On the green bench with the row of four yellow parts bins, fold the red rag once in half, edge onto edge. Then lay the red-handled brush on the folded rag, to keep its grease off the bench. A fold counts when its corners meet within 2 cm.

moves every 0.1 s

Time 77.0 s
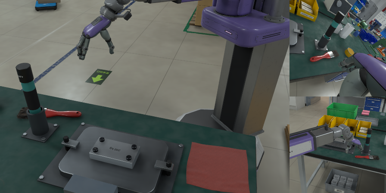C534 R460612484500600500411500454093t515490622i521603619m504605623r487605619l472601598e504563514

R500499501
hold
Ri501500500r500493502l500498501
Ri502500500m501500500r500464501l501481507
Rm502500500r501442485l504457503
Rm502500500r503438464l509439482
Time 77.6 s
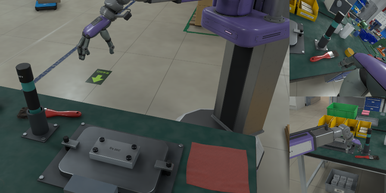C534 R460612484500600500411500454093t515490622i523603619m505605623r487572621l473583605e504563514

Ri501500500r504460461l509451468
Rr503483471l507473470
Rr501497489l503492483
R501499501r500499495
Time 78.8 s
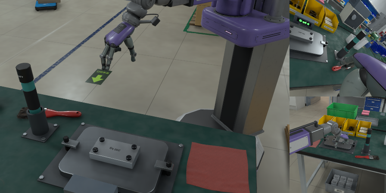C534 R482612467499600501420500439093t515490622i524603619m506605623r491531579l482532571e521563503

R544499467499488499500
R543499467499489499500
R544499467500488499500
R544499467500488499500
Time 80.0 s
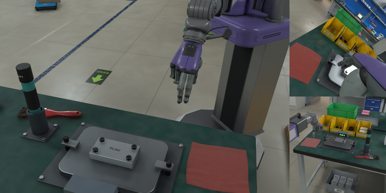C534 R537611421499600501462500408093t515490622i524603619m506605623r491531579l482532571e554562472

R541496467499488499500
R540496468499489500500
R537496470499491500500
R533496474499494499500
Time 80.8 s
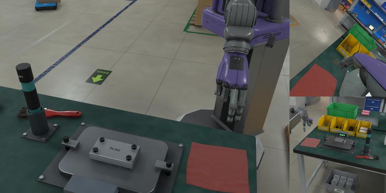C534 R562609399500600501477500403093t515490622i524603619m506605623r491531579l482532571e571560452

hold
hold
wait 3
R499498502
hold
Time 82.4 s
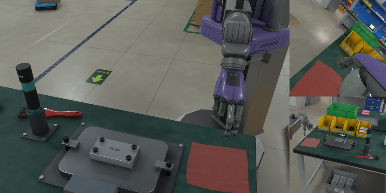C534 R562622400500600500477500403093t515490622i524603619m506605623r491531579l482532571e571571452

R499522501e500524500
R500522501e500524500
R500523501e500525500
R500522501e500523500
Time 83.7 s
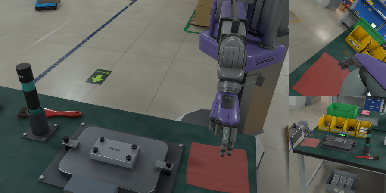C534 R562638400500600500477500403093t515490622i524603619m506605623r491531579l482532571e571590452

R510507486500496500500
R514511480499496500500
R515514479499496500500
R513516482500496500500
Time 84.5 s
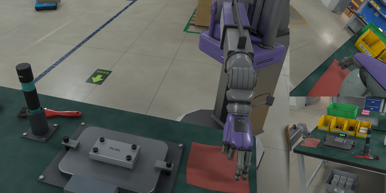C534 R569649388500600500485500401093t515490622i524603619m506605623r491531579l482532571e575599441

hold
hold
hold
R500500501
R500502501
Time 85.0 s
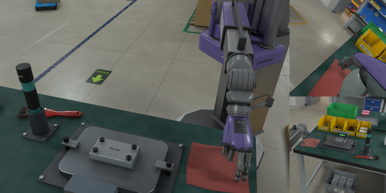C534 R569650388500600500485500401093t515490622i524603619m506605623r491531579l482532571e575600441

R500504501
R500504501
R500504501
R500503501
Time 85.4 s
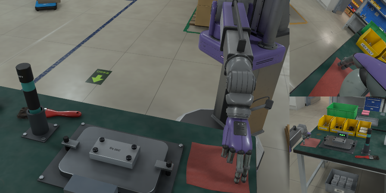C534 R569652388500600500485500401093t515490622i524603619m506605623r491531579l482532571e575601441

R500504500
R500504500
R500504501
R500499501
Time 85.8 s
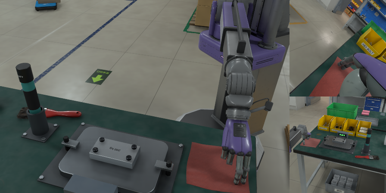C534 R569653388500600500485500401093t515489622i524603619m506605623r491531579l482532571e575602441

hold
hold
hold
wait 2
R502499500m501501500
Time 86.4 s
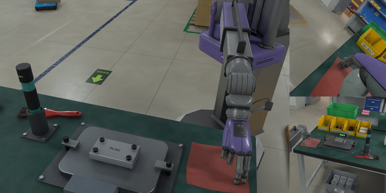C534 R569653388500600500485500401093t515490622i524603619m506605623r491531579l482532571e575602441

R506500499500501500500
R511500498500502500500t501501500
R513500497
R513500497500502500500
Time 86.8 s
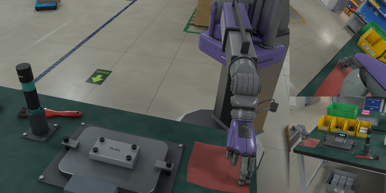C534 R572653387500600500484500401093t513490622i524603619m506606623r491531579l482532571e579602440

R513500497500502500500m500499500
R513500497499502499500t503501501
R513500497499502499500
R513501497500502500500t504501501
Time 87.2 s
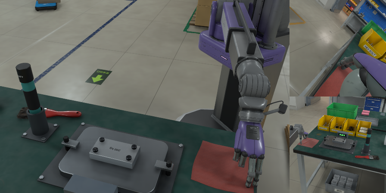C534 R578653385500600500481500402093t513489622i524603619m506605623r491531579l482532571e583602438

R513501497500502500500
R511500497500502500500t505502501
Rt505502501
Rt505502501m502499500
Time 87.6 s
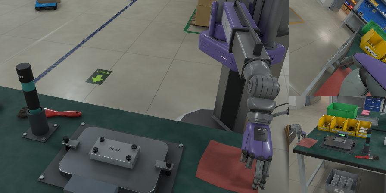C534 R582653384499600500479500402093t514489622i524603619m505605623r491531579l482532571e587602437

Rt505502500
hold
hold
Rt503502501
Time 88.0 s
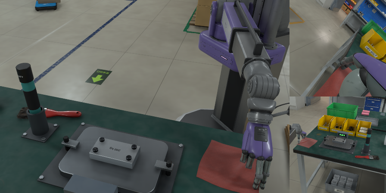C534 R582653384500600500479500402093t516490622i524603619m507605623r491531579l482532571e588602437

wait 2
R501501501m500500501
R500499501
R499496500500501499500t502502500
R497494500500504499500
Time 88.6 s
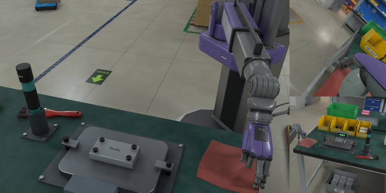C534 R582653384500600500479500402093t517491622i524603619m506605623r491531579l482532571e587602437

R494494501500509500500t499500500
R492496503500512500500t497498500
R492500503500513500500
R494502502500510500500
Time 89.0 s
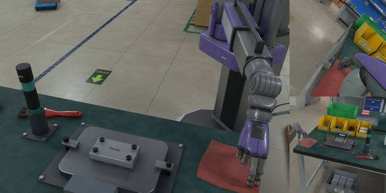C534 R579651384501600501464501407093t516490622i524603619m507605623r491531579l482532571e588601437

R497503501500506501500
R499503501
R500503501
hold
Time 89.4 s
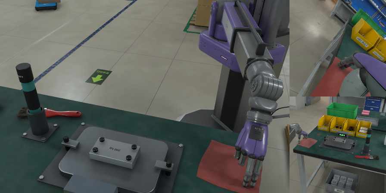C534 R578653384500600500459500409093t515490622i524603619m507605623r491531579l482532571e589602436

R499501501m500500499
Rt500500499
Rm499500499
hold
R500500501500499500500
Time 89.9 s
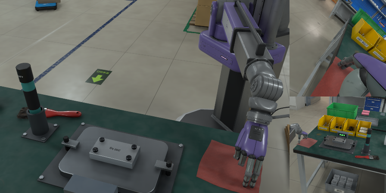C534 R578653384500600501459500409093t515489621i524603619m507606622r491531579l482532571e589602436

R501501500500497500500
R503501500500495499500m499499501
R504500500500494499500t499501501
R505501499500493500500m502499501
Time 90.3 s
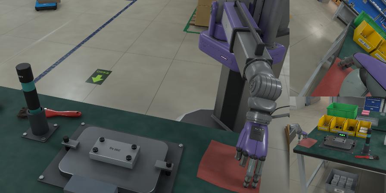C534 R579653384500600500464500407093t515490621i524603619m504606622r491531579l482532571e589602436

R506501499500492500500
R506501500500492500500m503498501
R505501500500494499500
R504501500500495499500m503498501
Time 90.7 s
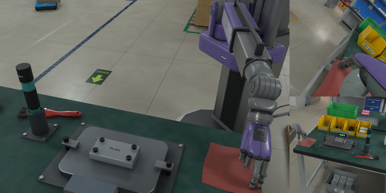C534 R581653384500600501473500404093t513490622i524603619m505606623r491531579l482532571e588602436

Rt502500500
Rt503500500
Rm503498500
hold
Rt503500500m504498500
hold
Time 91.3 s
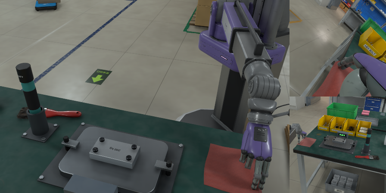C534 R582653383500600500475500403093t513490622i524603619m506605623r491531579l482532571e588602436

R503497501501499503500t504501500
R505489500503497509500
R507486499505497514500t502500500m500499500
R510489498505498517500t499500500m498501500
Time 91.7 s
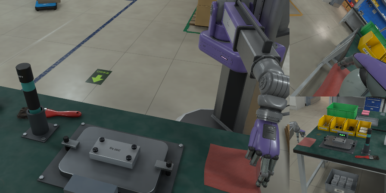C534 R583650383486599505478502403093t517491622i524603619m509604623r491531579l482532571e593599435

R514496497505499517500t498504500i500498501m497498500
R516499496505500517500t498506500i500496501m498496500
R517500496505500518500t499506500
R517500496505500518500t500506500m500496500
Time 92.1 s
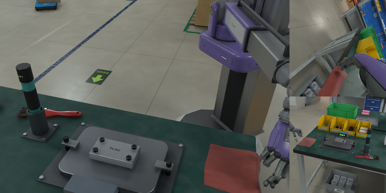C534 R588649382465593511478503403089t515496622i524600620m506601623r491531579l482532571e608600429

R517501496505500518500m500496500
R515502496506500517500t500503500i500497501m500496500
R512503497505500517500i500496502m500497500
R509505498505500517500m500498500
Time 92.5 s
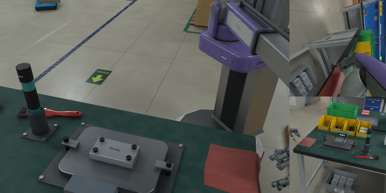C534 R594650380441579519476505403081t515500622i524596621m506596623r491531579l482532571e622604424

R508508498505500518500
R508511498505500518500
R507513499505500517500
R505514499506500517500
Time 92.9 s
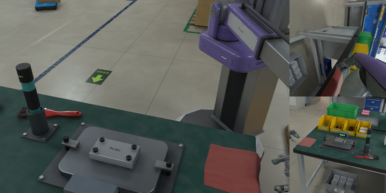C534 R596654379424560525474507404080t515500622i524595622m506595623r491531579l482532571e633615419

R502514500506500517500
R501515500505500517500
R500516501505500517500
R498517501505501517500
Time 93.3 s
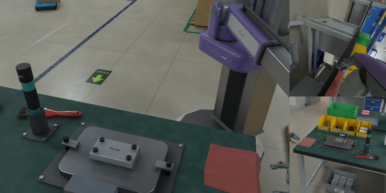C534 R596659379413540528473508404080t515500622i524595622m506595623r491531579l482532571e640628416

R496517502505501517500
R493517502505501517500
R489513503505501515500
R486508505504500510500
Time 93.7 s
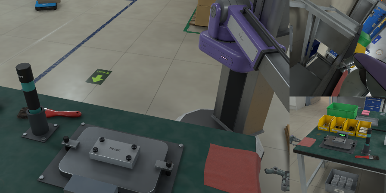C534 R592665380407515532469509405080t515500622i524595622m506595623r491531579l482532571e642644414

R488504505502500505500
R493501503
hold
hold
hold
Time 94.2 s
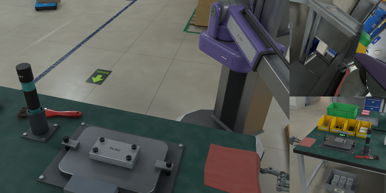C534 R590666381406512532469509406080t515500622i524595622m506595623r491531579l482532571e640647415

R498499501500499500500
R495500502
R494500503500499500500
R494500503500499500500
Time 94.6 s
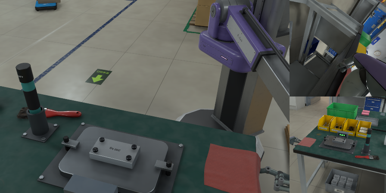C534 R588666382406512531470509405080t515500622i524595622m506595623r491531579l482532571e639647416

R494499503500499500500
R493499502
R494499502
R494499502
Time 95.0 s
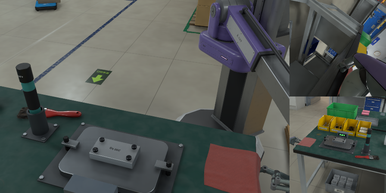C534 R587666382406512531470509405080t515500622i524595622m506595623r491531579l482532571e637647417

R500499500
hold
hold
hold
hold
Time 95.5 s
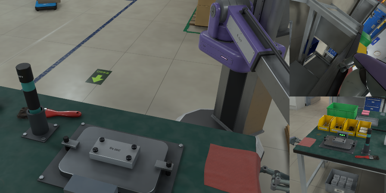C534 R587666382406512531470509405080t515500622i524595622m507595623r491531579l482532571e637647417

R499499501t499500500
R500499501
R500496501
R501493501
R502491500
R503490500
